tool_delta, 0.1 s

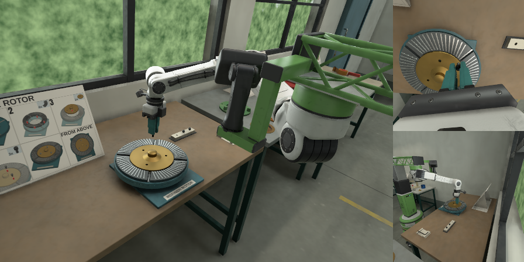R -107 566 977, 0 100 0, 47 0 89, 12. Base. Camera 700, 6 49 87, 99 -13 0

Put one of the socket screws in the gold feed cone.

R501463502500500483495 B500500500
